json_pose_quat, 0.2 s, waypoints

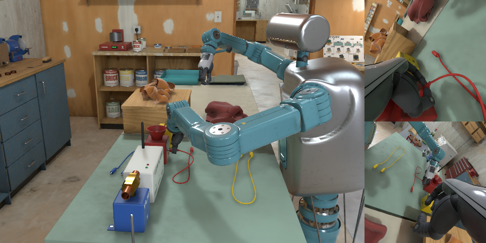R 481 -228 222, 0 0 -100, 21 98 0, 12, tips 17 27 106, 18 66 108, 6 43 74. L 553 89 31, 21 3 -98, -14 99 0, 0, tips 19 -36 106, 19 -57 108, 6 -45 62. Camera 262 1313 570, 20 -93 -32, -98 -21 0
{"right": {"position": [0.481, -0.228, 0.222], "rotation": [0.002, -0.107, -0.994, -0.002], "gripper": 0.012, "thumb": [0.017, 0.027, 0.106], "index": [0.018, 0.066, 0.108], "middle": [0.006, 0.043, 0.074]}, "left": {"position": [0.553, 0.089, 0.031], "rotation": [0.105, -0.072, 0.992, 0.007], "gripper": 0.000, "thumb": [0.019, -0.036, 0.106], "index": [0.019, -0.057, 0.108], "middle": [0.006, -0.045, 0.062]}}

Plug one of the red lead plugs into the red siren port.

{"right": {"gripper": 0.013}, "left": {"position": [0.558, 0.091, 0.032], "rotation": [0.106, -0.054, 0.993, 0.005], "thumb": [0.021, -0.056, 0.094], "index": [0.023, -0.038, 0.095], "middle": [0.006, -0.045, 0.063]}}
